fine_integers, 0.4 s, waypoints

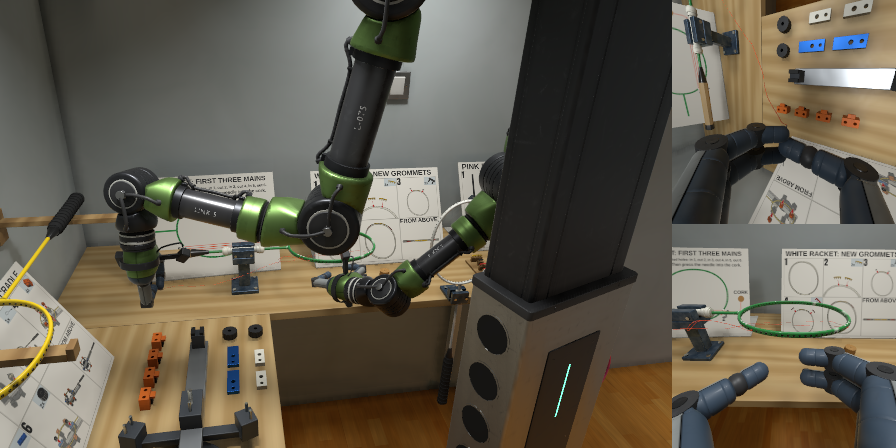R 414 98 911, 92 -30 -24, -28 -95 10, 29, tips 0 -23 130, 12 22 131, -12 22 131. L 366 542 1009, 45 -18 -87, -81 32 -49, 0, tips 0 4 128, 12 -4 131, -12 -4 131. Base. Camera -555 660 1561, 79 -45 -42, -49 -87 3
41426,9773,91111,22782,-2416,17584,2883,0,-2349,12960,1151,2239,13060,-1151,2248,13084,36577,54208,100931,-15660,23131,-6028,0,0,374,12850,1151,-385,13077,-1151,-366,13093,0,0,0

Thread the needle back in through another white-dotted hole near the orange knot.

41421,9759,91114,22787,-2420,17584,2893,0,-2361,12904,1152,2202,13028,-1152,2227,13011,38124,52473,101078,-14715,23990,-6120,0,0,76,12668,1152,-149,12948,-1152,-126,12945,-7,0,1
